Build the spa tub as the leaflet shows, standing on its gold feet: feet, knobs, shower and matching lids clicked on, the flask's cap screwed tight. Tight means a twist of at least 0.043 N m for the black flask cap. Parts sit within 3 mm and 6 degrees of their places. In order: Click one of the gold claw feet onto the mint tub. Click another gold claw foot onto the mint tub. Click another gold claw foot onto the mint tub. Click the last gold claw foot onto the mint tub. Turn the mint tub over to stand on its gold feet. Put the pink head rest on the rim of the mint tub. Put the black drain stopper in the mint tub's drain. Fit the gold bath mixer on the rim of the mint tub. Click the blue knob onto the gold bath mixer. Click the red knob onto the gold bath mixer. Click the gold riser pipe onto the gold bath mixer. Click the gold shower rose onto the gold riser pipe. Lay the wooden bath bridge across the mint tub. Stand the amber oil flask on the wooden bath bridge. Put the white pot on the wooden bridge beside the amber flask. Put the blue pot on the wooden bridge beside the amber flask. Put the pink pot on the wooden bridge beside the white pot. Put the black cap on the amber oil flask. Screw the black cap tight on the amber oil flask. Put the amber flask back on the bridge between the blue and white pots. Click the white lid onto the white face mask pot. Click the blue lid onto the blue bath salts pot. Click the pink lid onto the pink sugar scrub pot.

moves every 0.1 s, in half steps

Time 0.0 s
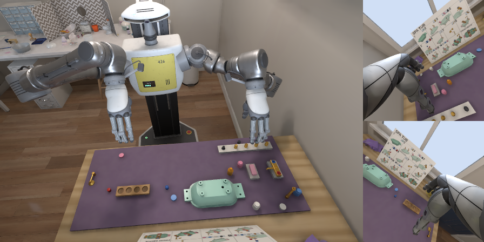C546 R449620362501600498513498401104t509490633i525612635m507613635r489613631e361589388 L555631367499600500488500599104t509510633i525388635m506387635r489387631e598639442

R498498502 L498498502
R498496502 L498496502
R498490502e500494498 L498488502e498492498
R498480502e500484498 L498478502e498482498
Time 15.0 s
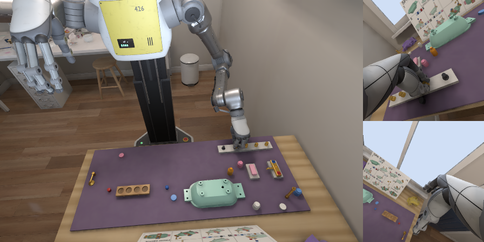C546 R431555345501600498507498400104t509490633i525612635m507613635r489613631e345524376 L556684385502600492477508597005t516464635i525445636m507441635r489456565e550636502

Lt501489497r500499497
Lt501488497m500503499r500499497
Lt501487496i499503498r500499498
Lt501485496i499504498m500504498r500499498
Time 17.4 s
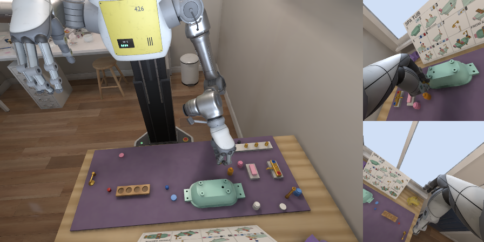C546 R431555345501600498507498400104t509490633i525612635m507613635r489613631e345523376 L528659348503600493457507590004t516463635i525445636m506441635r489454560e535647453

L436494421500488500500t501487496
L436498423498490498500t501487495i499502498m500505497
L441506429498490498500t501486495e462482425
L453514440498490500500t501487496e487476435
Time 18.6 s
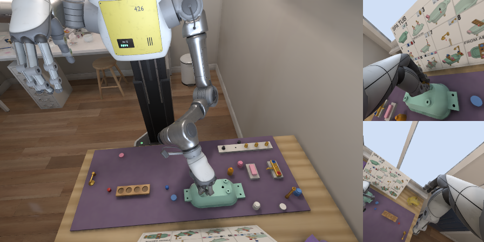C546 R431555345501600498507498400104t509490633i525612635m507613635r489613631e345523376 L510667324505600493445508583004t516463634i525445636m506441635r489454560e521643429

Lt500490497
Lt500490497
Lt500490497
Lt499490497
Lt499490497
Lt499490497
Lt499490497
Lt499490497
Lt499490497i500500499
L502498502t499490497
Lt499490497i500500499
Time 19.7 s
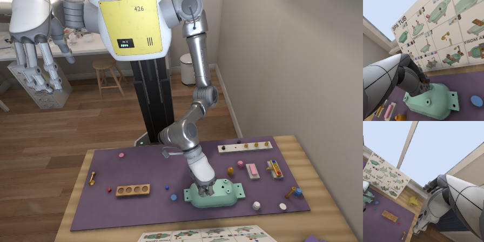C546 R431555345501600498507498400104t509490633i525612635m507613635r489613631e345523376 L510667324505600493445508583004t516463634i526446636m506441635r489454560e522643429

Lt499490497
Lt499490497i500499499
Lt499490497
L500500504t499490497
L500504502500500502500t499490497i500500499
L500506502t499490497
L500506502t499490497m500504498
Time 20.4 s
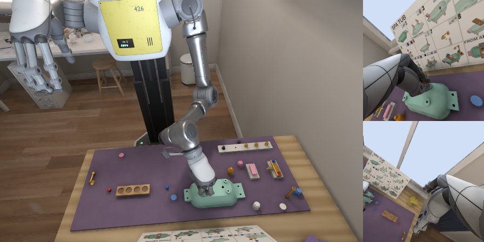C546 R431555345501600498507498400104t509490633i525612635m507613635r489613631e345523376 L510668324504600493445508583004t516463634i526445636m506441635r489454560e522643430

L500504502t499490497
L502502500t499490497
Lt499490497
L500500504t499490497
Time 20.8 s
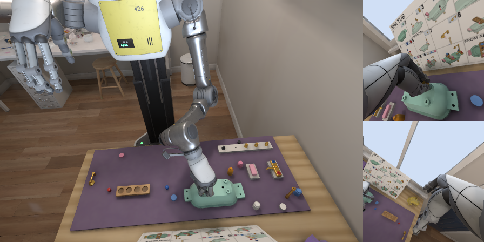C546 R431555345501600498507498400104t509490633i525612635m507613635r489613631e345523376 L510668324504600493445508583004t516463634i526445636m506441635r489454560e522643430

Lt498490497
L498500504t498490497
L498500500t498490497
L500500500t498490497
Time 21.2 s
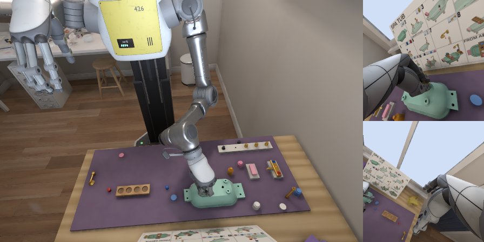C546 R431555345501600498507498400104t509490633i525612635m507613635r489613631e345523376 L510669324504600493445508583004t516463634i526445636m506441635r489454560e521643430

Lt498489497
L502500502t498489497m500505498
Lt498488497
Lt498488496i500500499
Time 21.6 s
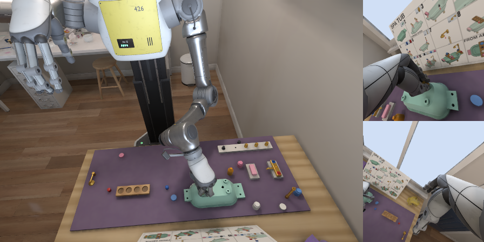C546 R431555345501600498507498400104t509490633i525612635m507613635r489613631e345523376 L510669324504600493445508583004t516463634i526446636m506440635r489454560e521643430

Lt498488496i500500499
Lt498488496i500500499m500506497
Lt498488496
L500500502t498488496
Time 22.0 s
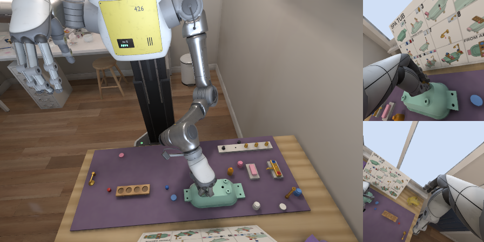C546 R431555345501600498507498400104t509490633i525612635m507613635r489613631e345523376 L510669324504600493445508583003t516462634i526446636m507440636r489454560e521643430

L500506504t498488496i499501499
L500508504t498488496
L500506502t498488496
Lt498488496
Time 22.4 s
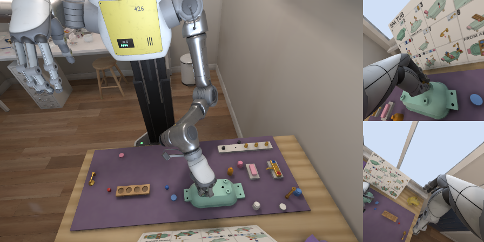C546 R431555345501600498507498400104t509490633i525612635m507613635r489613631e345523376 L510670324504600493445508583003t516462634i525446636m507440635r489454560e521643431

L500504502t498488496m500507497
Lt498488496i500501499
Lt498488496
Lt498488496m499506497
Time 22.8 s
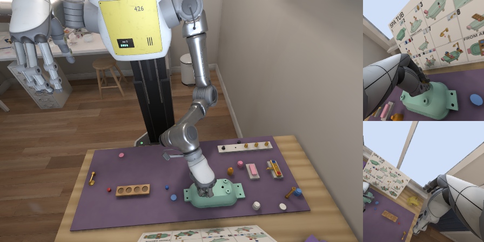C546 R431555345501600498507498400104t509490633i525612635m507613635r489613631e345523376 L510671324504600493445508583003t516462634i526446636m507440636r489454560e521643431

Lt498488496i500500499
Lt498488496m499507496
Lt498488496
Lt498488496
L502500502t498488497m500507497
L502496502t498488497
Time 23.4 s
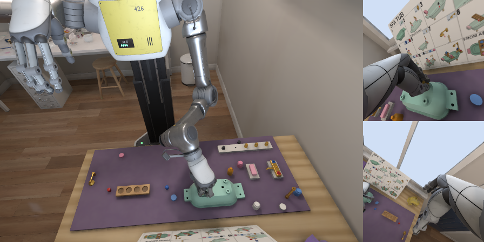C546 R431555345501600498507498400104t509490633i525612635m507613635r489613631e345523376 L510671324504600493445508583003t516462634i526446636m506440635r489454560e521643431

L502494502t498488497
L502492502t498488496
Lt498488496
Lt497488496
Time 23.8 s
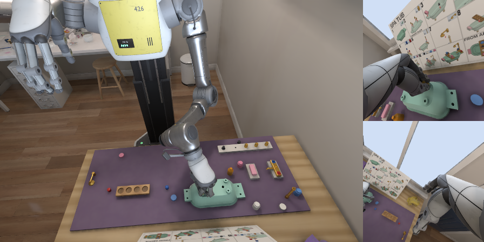C546 R431555345501600498507498400104t509490633i525612635m507613635r489613631e345523376 L510670324504600493445508583003t516462634i526446636m506440636r489454560e521643430

Lt497488496
Lt497488496
Lt497488496m500508496
Lt497488496
Lt497488496
Lt497488496
Lt497488496
L498500502t499494498m500504498
L500502502t500499500m500501500
L500502502t500501500i500499500m500499500
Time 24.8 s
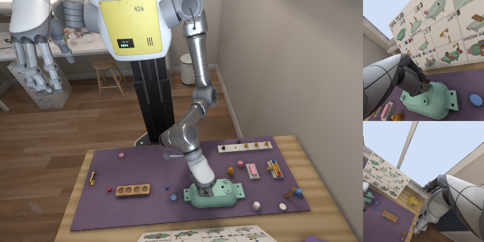C546 R431555345501600498507498400104t509490633i525612635m507613635r489613631e345523376 L510670324504600493445508583004t516463635i526446636m507440636r489454560e521643431

Li500498501
Lt500501500i500497501m500498500
hold
Lt499504500i501493501m500495500r500500501
Lt499508500i501487500m500492500r500502505
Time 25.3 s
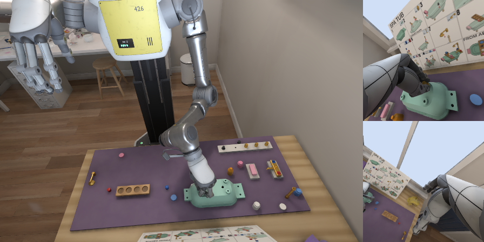C546 R431555345501600498507498400104t509490633i525612635m507613635r489613631e345523376 L510670324504600493445508583009t516465635i526444636m507437636r489454560e521643431

L502492502t498511499i500478497m500490499r500501506
L502480502i499481497m500491499r500501506
L506468506500504500500t499504500i500490499m500495500r500501506
L515458519500508500500t500500501i500499501e526496502
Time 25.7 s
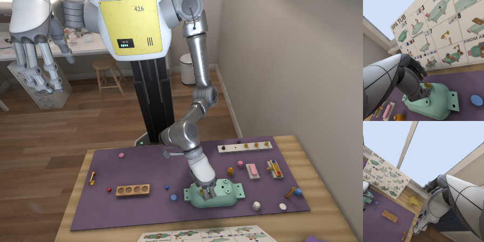C546 R431555345501600498507498400104t509490633i525612635m507613635r489613631e345523376 L511667324504600493446508584035t514476634i525423634m507426635r489456568e522643430

L531458539500512500500t500498500r500501503
L552468558500516500500i500502500
L569480572500518500500i500501500r500500501
L576490580502518500500
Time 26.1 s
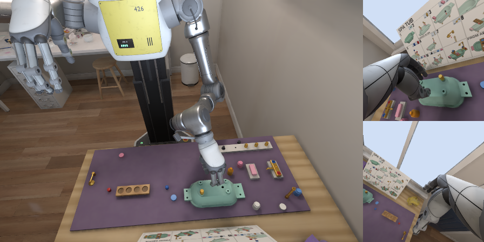C546 R431555345501600499507498400104t509490633i525612635m507613635r489613631e345523376 L521660335503600492455508589032t515474634i526425635m507425635r489457571e533644441

L578496584502516500500
L578500584500516500500e575488594
L576504582500516502500
L576506582502516502500
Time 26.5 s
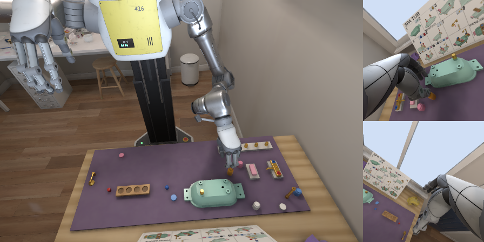C546 R431555345501600498507498400104t509490633i525612635m507613635r489613631e345523376 L537660353502600492466508594032t515474634i526425635m507425635r489456571e549642462

L576510584502516500500
L574512584500516500500
L574516584500516500500
L572522582500516500500
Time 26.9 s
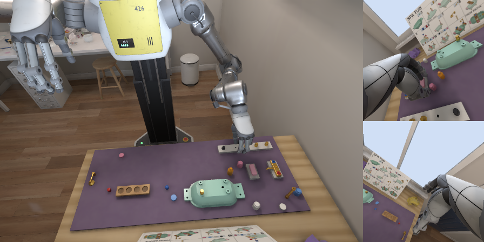C546 R431555345501600498507498400104t509490633i525612635m507613635r489613631e345523376 L553663371501600492478508597032t515474634i526425635m507425635r489456571e561634485

L568528576500516500500
L563534567500514500500
L548536552500514500500
L531536535500512500500
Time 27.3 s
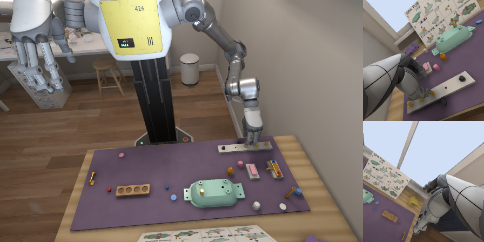C546 R431555345501600498507498400104t509490633i525612635m507613635r489613631e345523376 L567670385500600492490508599032t515474634i526425635m507425635r489456571e568623502

L515532519500508500500
L503524508
L498514504
L498508502
